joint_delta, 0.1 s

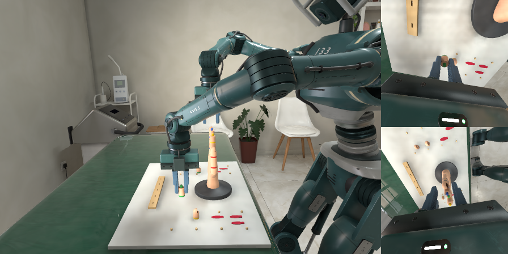R joints 114 18 -113 95 -68 74 -21, 446 -39 270, 0 1 -100, -100 -1 0, 35. L joints 91 21 -118 71 100 -64 -41, 546 142 98, 0 0 -100, -100 -3 0, 18. Torso joints 429. Base. Camera 478 810 452, 5 -97 -24, -100 -4 -4

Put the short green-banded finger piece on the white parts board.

R496491502494500498505500 L461490500466483524488492 B500500500
